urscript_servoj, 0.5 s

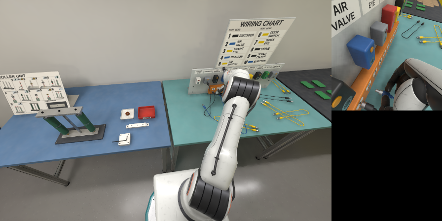R joints 33 50 68 -25 43 67, 742 -422 887, 36 28 -89, -2 -95 -31, 1, tips 25 49 155, 26 80 157, 9 63 96, -14 59 85, -30 57 77. Torso joints 530. Base. Head -8 49. Camera 20 144 1594, 65 -9 -75, -14 -99 0
servoj([0.5674, 0.8776, 1.1898, -0.4346, 0.7531, 1.1615])
rq_move(254)
set_thumb([0.025, 0.049, 0.155])
set_index([0.026, 0.080, 0.157])
set_middle([0.009, 0.063, 0.096])
set_ring([-0.014, 0.059, 0.085])
set_little([-0.030, 0.057, 0.077])
set_torso([0.530])
set_base([0.000, 0.000, 0.0000])
set_head([-0.1355, 0.8489])

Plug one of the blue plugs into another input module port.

servoj([0.5583, 0.9086, 1.1332, -0.4415, 0.7844, 1.1566])
rq_move(255)
set_thumb([0.025, 0.052, 0.154])
set_index([0.027, 0.077, 0.156])
set_ring([-0.014, 0.059, 0.084])
set_head([-0.1330, 0.8487])
